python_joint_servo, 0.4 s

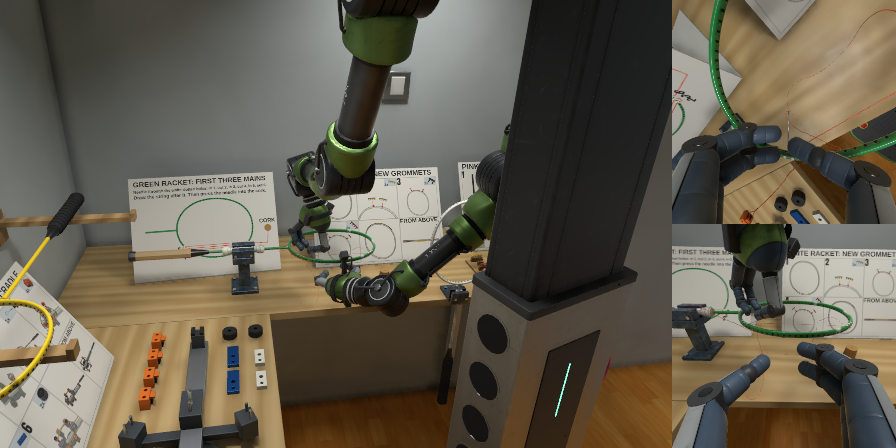R joints -71 11 38 -109 -49 -133, 417 100 910, 92 -30 -24, -28 -95 10, 29, tips 0 -24 145, 12 22 146, -12 22 146. L joints -12 21 58 15 -99 38, 556 115 910, 23 12 -97, -87 -42 -26, 6, tips 0 12 130, 12 -11 130, -12 -10 131. Torso joints 845. Base. Camera -555 660 1561, 79 -45 -42, -49 -87 3
right.servo_j([-1.243, 0.184, 0.664, -1.900, -0.863, -2.314])
right.gripper.move(0.029)
right.move_thumb(0.000, -0.024, 0.145)
right.move_index(0.012, 0.022, 0.146)
right.move_middle(-0.012, 0.022, 0.146)
left.servo_j([-0.214, 0.361, 1.011, 0.256, -1.725, 0.662])
left.gripper.move(0.006)
left.move_thumb(0.000, 0.012, 0.130)
left.move_index(0.012, -0.011, 0.130)
left.move_middle(-0.012, -0.010, 0.131)
torso.move(0.845)
base.move(0.000, 0.000, 0.000)

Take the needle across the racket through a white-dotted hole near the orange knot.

right.move_thumb(0.000, -0.024, 0.146)
right.move_index(0.012, 0.022, 0.147)
right.move_middle(-0.012, 0.022, 0.147)
left.servo_j([-0.220, 0.357, 1.056, 0.260, -1.763, 0.678])
left.move_thumb(0.000, 0.012, 0.129)
left.move_middle(-0.012, -0.010, 0.130)
